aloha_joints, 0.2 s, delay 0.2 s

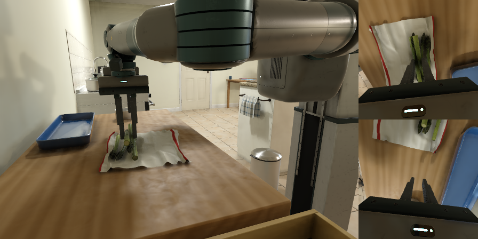R joints 88 24 -85 85 -92 95 -40, 671 -105 71, 0 -1 -100, 98 19 0, 28. L joints 85 31 -83 97 86 -95 -18, 626 141 47, -1 0 -100, 99 11 -1, 23. Torso joints 680. Base. Camera 539 742 235, -10 -96 -24, -99 11 -2
[1.480, 0.540, -1.454, 1.691, 1.501, -1.654, -0.320, 0.18, 1.545, 0.414, -1.482, 1.488, -1.609, 1.651, -0.694, 0.22, 0.680, 0.000, 0.000, 0.000]

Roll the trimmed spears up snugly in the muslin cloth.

[1.476, 0.552, -1.452, 1.741, 1.503, -1.658, -0.274, 0.16, 1.545, 0.414, -1.482, 1.488, -1.609, 1.651, -0.694, 0.22, 0.681, 0.000, 0.000, 0.000]
